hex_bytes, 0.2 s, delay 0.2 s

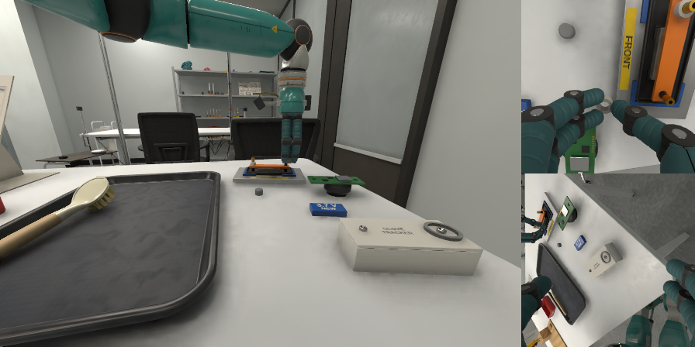R 369 -39 128, -47 77 44, 56 64 -52, 110, tips 0 -64 145, 12 63 146, -12 62 147. L 68 92 448, 0 100 1, 5 -1 100, 6, tips 0 11 145, 12 -12 146, -12 -11 147. Base. Head 22 17. Camera 922, 0 29 96, 100 0 0

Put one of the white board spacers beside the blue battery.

8008008008008008002118008008008008008008008008007F76B384A800800800FFF800800800800800800800800800800800800800800
